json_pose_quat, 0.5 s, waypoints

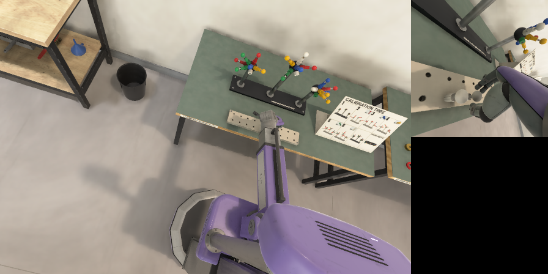R 648 -23 797, -18 -29 -94, 85 -53 0, 32, tips 15 24 122, 24 71 123, 6 71 123, -8 32 78, -18 32 70. Base. Camera -45 424 1960, 38 -7 -92, 31 -93 20
{"arm": {"position": [0.648, -0.023, 0.797], "rotation": [0.085, 0.861, 0.478, -0.150], "gripper": 0.032, "thumb": [0.015, 0.024, 0.122], "index": [0.024, 0.071, 0.123], "middle": [0.006, 0.071, 0.123], "ring": [-0.008, 0.032, 0.078], "little": [-0.018, 0.032, 0.070]}, "base": [0.000, 0.000, 0.000]}

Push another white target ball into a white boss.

{"arm": {"position": [0.649, -0.024, 0.797], "gripper": 0.018, "thumb": [0.015, 0.030, 0.122], "index": [0.024, 0.062, 0.123], "middle": [0.006, 0.063, 0.123], "ring": [-0.008, 0.031, 0.077], "little": [-0.018, 0.033, 0.070]}}
